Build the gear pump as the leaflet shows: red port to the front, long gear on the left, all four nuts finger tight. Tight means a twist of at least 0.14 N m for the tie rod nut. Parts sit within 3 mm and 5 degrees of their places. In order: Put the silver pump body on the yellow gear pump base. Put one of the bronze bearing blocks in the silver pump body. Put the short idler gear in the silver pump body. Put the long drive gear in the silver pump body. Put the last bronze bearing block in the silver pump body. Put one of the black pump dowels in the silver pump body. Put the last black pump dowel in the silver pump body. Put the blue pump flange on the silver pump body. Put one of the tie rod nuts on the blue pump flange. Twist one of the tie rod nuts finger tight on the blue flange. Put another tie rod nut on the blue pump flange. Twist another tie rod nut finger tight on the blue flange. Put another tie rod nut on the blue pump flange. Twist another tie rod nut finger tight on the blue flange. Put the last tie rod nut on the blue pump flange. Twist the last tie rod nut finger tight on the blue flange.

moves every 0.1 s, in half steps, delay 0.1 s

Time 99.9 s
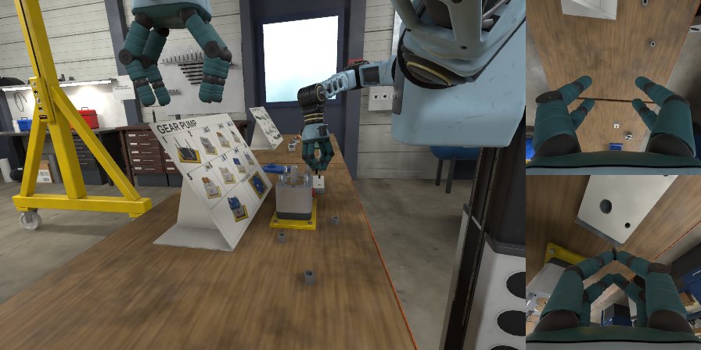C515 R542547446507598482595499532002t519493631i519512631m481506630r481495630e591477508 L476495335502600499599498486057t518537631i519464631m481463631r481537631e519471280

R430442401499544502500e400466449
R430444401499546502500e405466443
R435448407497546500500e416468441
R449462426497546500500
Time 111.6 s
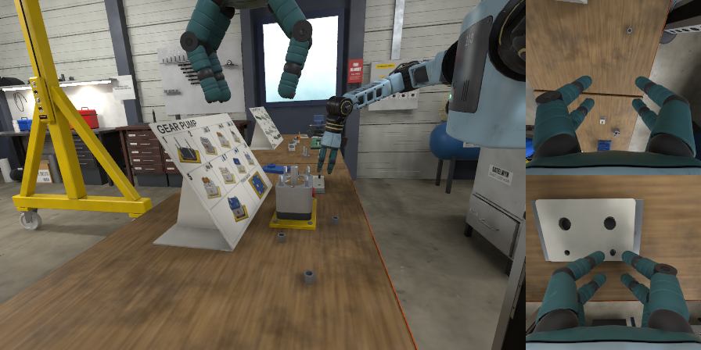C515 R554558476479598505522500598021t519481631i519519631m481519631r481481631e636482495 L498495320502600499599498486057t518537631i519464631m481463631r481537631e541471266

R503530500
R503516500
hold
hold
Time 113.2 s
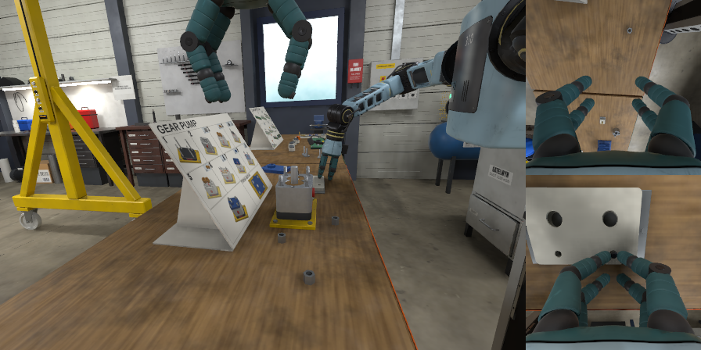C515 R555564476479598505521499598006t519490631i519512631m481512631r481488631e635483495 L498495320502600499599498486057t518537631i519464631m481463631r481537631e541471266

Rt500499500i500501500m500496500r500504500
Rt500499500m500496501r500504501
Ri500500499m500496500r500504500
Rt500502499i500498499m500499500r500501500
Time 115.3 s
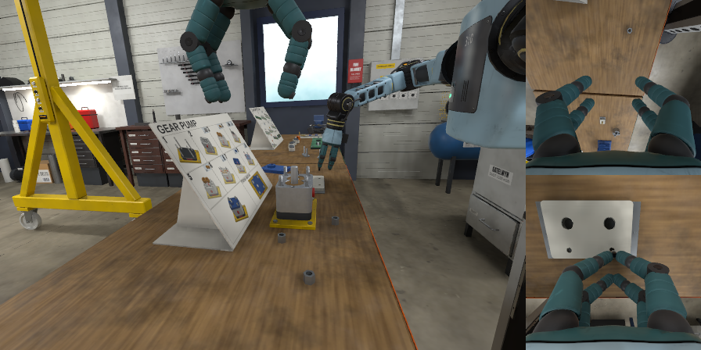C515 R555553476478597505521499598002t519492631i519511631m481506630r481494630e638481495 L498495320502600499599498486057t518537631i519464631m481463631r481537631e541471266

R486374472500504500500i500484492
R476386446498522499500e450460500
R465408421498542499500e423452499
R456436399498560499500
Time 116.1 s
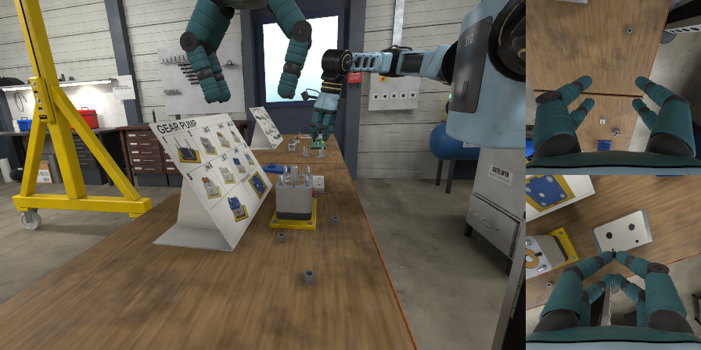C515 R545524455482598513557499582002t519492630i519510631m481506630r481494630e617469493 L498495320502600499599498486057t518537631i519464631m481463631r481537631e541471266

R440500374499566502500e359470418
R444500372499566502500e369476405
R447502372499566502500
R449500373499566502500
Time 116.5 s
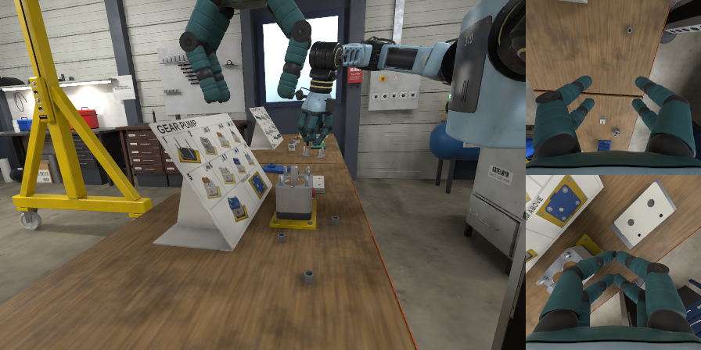C515 R535524434489598519584499554001t519493630i519510631m481506630r481494630e592463480 L498495320502600499599498486057t518537631i519464631m481463631r481537631e541471266

R449498376499564502500
R448498380499560502500t500507497i500488495
R447500382498556503500
R445508388499558504500
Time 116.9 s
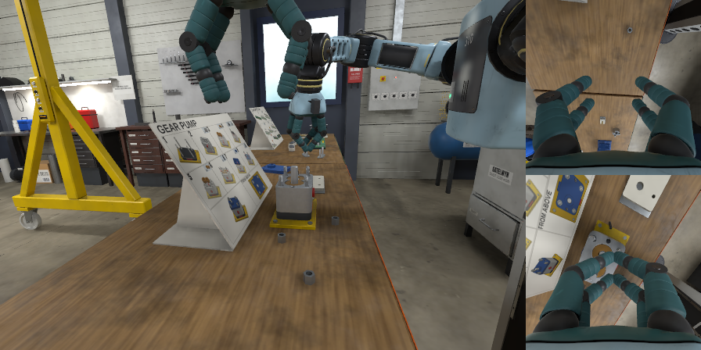C515 R526524412497597522598498519000t519495629i519507629m481506630r481494630e575463460 L498495320502600499599498486057t518537631i519464631m481463631r481537631e541471266

R445518398499558504500
R459532421499550502500
R476544449499534502500m500486493
R493554477498518503500
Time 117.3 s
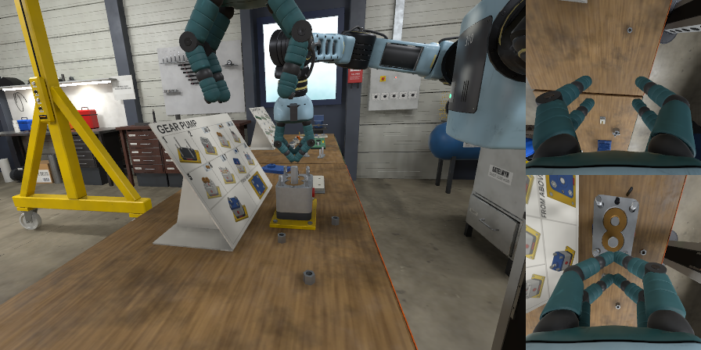C515 R517527394505597522599498487000t519495629i519506629m481506630r481494630e566467439 L498495320502600499599498486057t518537631i519464631m481463631r481537631e541471266

R499556494499508504500r500514493
R502550501
R502538501
hold
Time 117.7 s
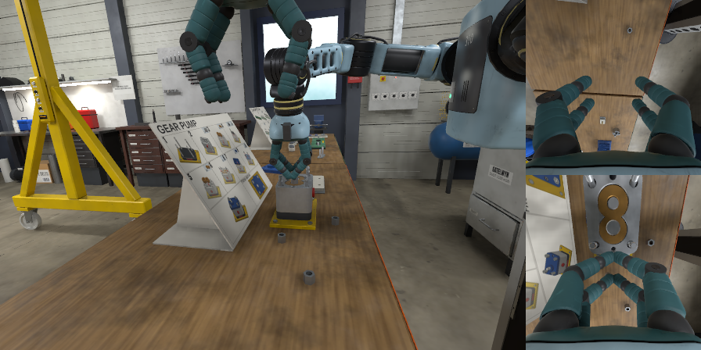C515 R516536391505597522598499478000t519495629i519506629m481505630r481495630e565472435 L498495320502600499599498486057t518537631i519464631m481463631r481537631e541471266

hold
R503502502
R503500502
hold
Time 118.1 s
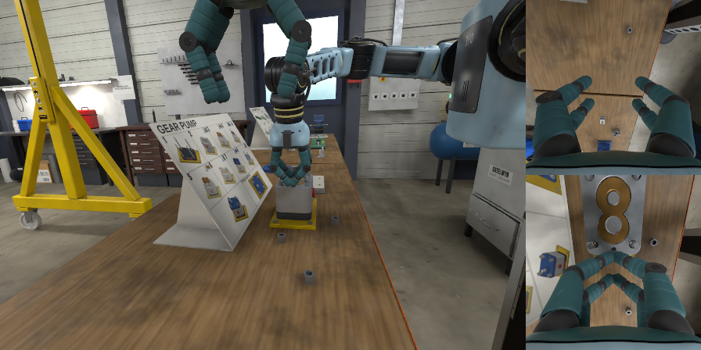C515 R516539391505598522598500478000t519495629i519506629m481505630r481495630e565473435 L498495320502600499599498486057t518537631i519464631m481463631r481537631e541471266

hold
hold
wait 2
R503498502
R505498504
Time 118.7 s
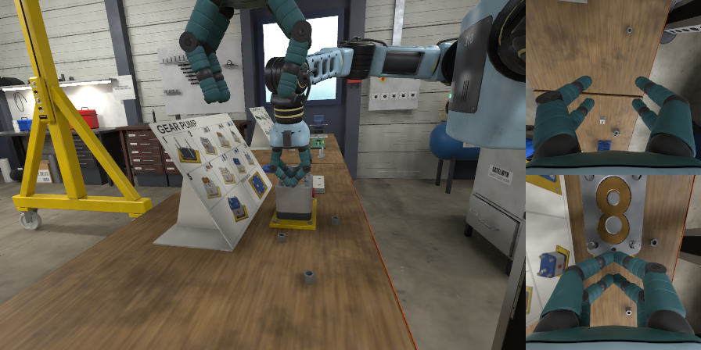C515 R516539391505598522598500479000t519495629i519506629m481505630r481495630e565473435 L498495320502600499599498486057t518537631i519464631m481463631r481537631e541471266

hold
hold
hold
R503484502i500489494m500487493r500513493
R503468502500498500500t500501499i500495497m500494496r500506496
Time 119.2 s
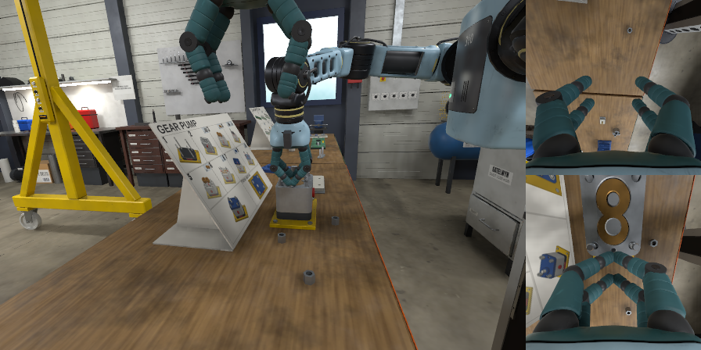C515 R516539391505598521598500479000t519495629i519506629m481505630r481495630e565473436 L498495320502600499599498486057t518537631i519464631m481463631r481537631e541471266

R507456510498488499500t500490501i500507500m500507500r500493500
R515454524498476496500t500482502i500516502m500517501r500483501
R531454549498454493500i500517502m500517502r500483502
R547456574496436492500m500513501
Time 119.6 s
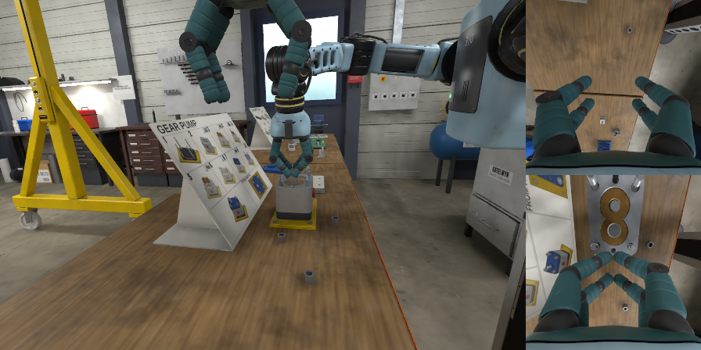C515 R516533393504598521599499484007t519487630i519511630m481510630r481490630e565470438 L498495320502600499599498486057t518537631i519464631m481463631r481537631e541471266

R562462597494430491500t500496500
R569466613494430491500r500497500
R572472620494426491500i500501500
R572472623493420490500
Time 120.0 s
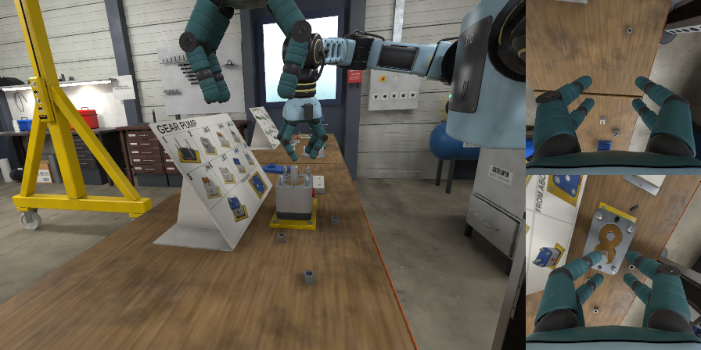C515 R524526407500598519598495521030t519477631i519523631m481523631r481477631e572465456 L498495320502600499599498486057t518537631i519464631m481463631r481537631e541471266

R576474621491416488500
R579474621491416488500
R580476619490422490500
R579478618490430490500
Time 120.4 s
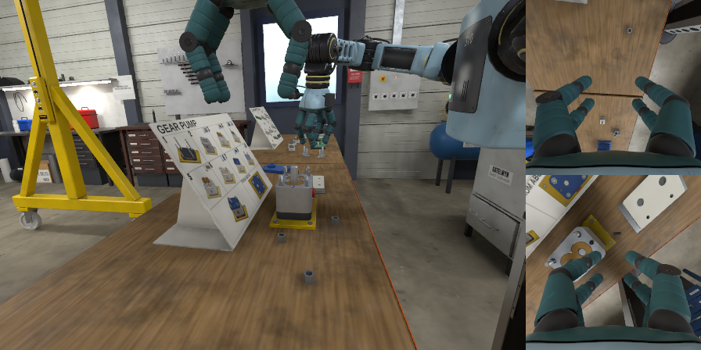C515 R536522427497599514577493564031t519477631i519524631m481523631r481476631e588465477 L498495320502600499599498486057t518537631i519464631m481463631r481537631e541471266

R575482613489434492500e622518568
R568484602489434492500e616518553
R551490579488438493500e593514536
R536496552489446494500e558516519
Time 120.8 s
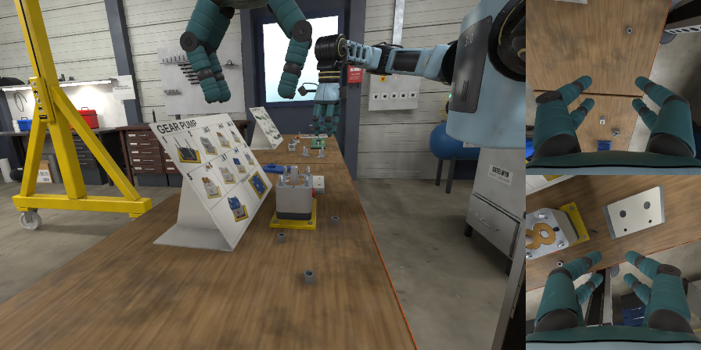C515 R548519445497600506545496589031t519477631i519524631m481523631r481476631e610468490 L498495320502600499599498486057t518537631i519464631m481463631r481537631e541471266

R519508527494464495500e528512509
R510516510
R504514501500494497500
hold
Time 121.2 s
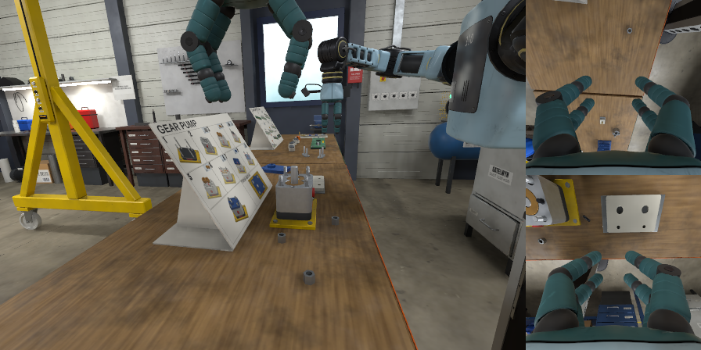C515 R552519451499600501522500598031t519477631i519524631m481523631r481476631e618470493 L498495320502600499599498486057t518537631i519464631m481463631r481537631e541471266

hold
hold
hold
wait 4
R503500500
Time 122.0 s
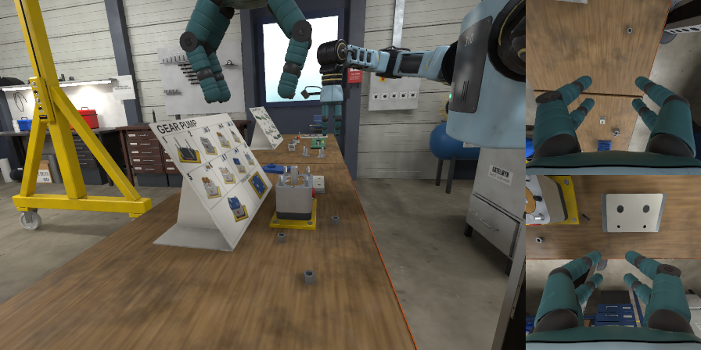C515 R553520451499600501521500598031t519477631i519524631m481523631r481476631e617470493 L498495320502600499599498486057t518537631i519464631m481463631r481537631e541471266

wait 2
B500504498
B500514490
R500500497 B501528479
B502541470
B503549465
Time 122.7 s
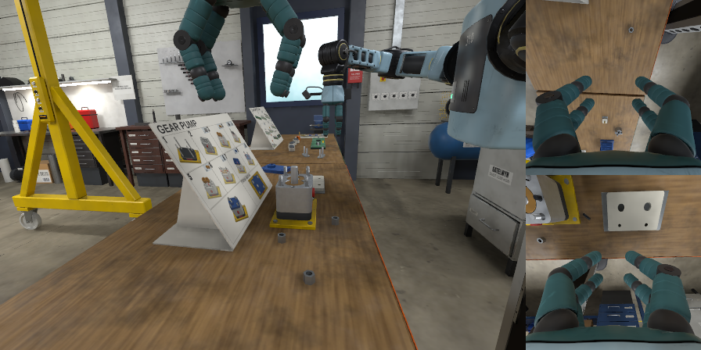C515 R553521450499600500524500597031t519477631i519524631m481523631r481476631e619470488 L495494320502600498598498483057t518537631i519464631m481463631r481537631e536471263

B503552463
B503549464
B502541470
B501528479
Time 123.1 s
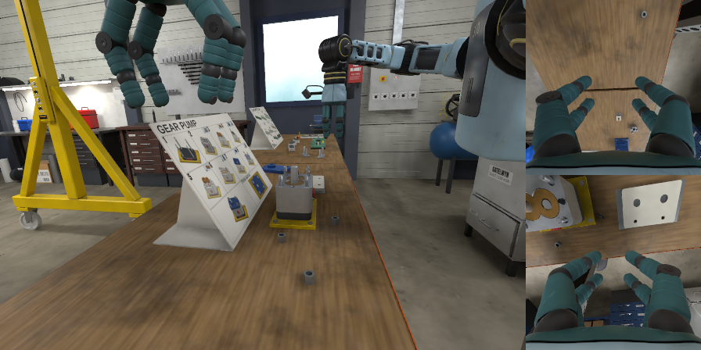C515 R551520436500600501534499594031t519477631i519524631m481523631r481476631e621470470 L480495313502600499596497473057t518537631i519464631m481463631r481537631e516471255

B500513490
hold
hold
hold
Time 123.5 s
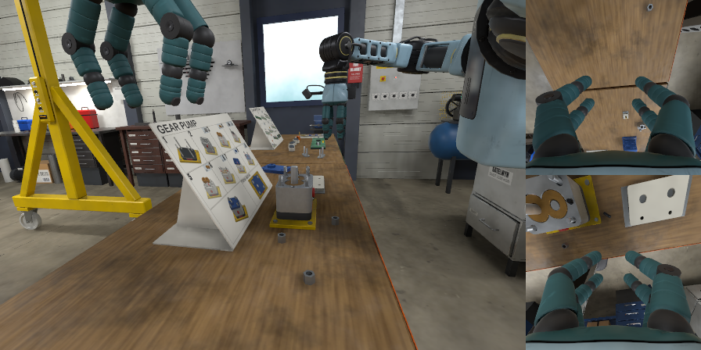C515 R551521433499600501537499593031t519477631i519524631m481523631r481476631e622471463 L475495313502600499595498469057t518537631i519464631m481463631r481537631e508471252

hold
hold
hold
hold
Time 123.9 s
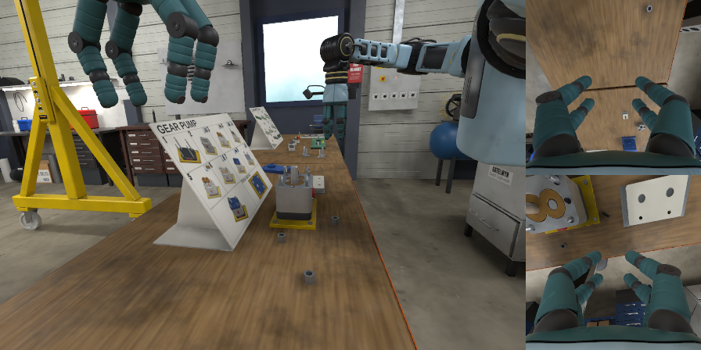C515 R551521433499600501537499593031t519477631i519524631m481523631r481476631e622470463 L475495313502600499595498469057t518537631i519464631m481463631r481537631e509471252

hold
R500506503496514505500t500505500i500495500m500496500r500505500
R495514504494528508500
R489524502487548513500m500496500
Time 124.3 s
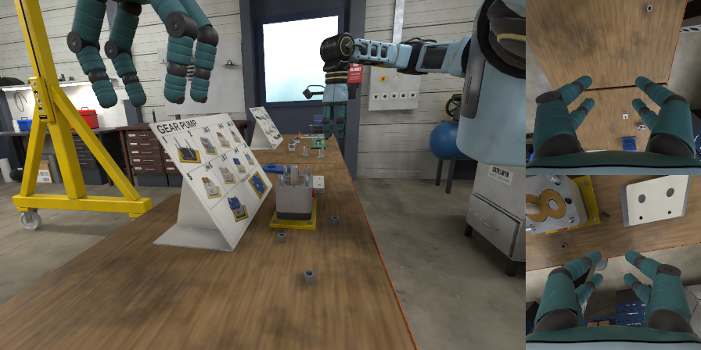C515 R551521433499600500539500592029t519477631i519523631m481523631r481477631e622471463 L475495313502600499595498469057t518537631i519464631m481463631r481537631e509471252

R488530503483560515500t500503499i500495499m500495499r500506499
R485534503478568516500t500501500i500499500m500500501r500501500
R485536503476570515500m500499500
R483536502472570514500t500499500
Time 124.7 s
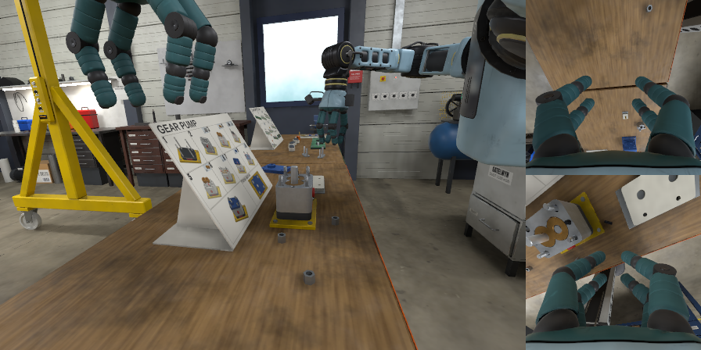C515 R548525434491599493565511575019t519482631i519518631m481518631r481483631e626474464 L475495313502600499595498469057t518537631i519464631m481463631r481537631e509471252

R482536504470570513500
R476544502469570511500
R473554502468568509500
R472560501465568506500e507522500
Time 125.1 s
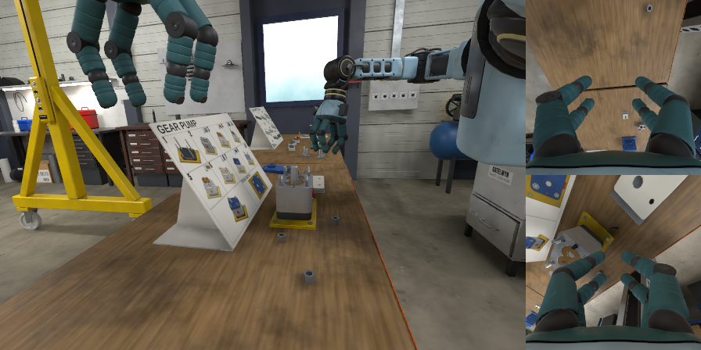C515 R545532434479596483588526540021t519481631i519518631m481518631r481482631e630478464 L475495313502600499595498469057t518537631i519464631m481463631r481537631e509471252

R473560502464566505500e506520499
R476554502462566504500
R477550500460564502500
R480544500459564501500
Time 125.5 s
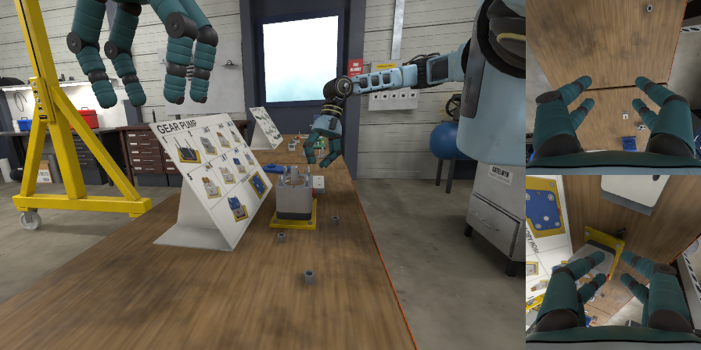C515 R540542435468591474595532497021t519481631i519518631m481518631r481482631e632482464 L475495313502600499595498469057t518537631i519464631m481463631r481537631e509471252

R484542501454562500500
R488536503453560499500
R490530503452560496500
R492524504451558495500
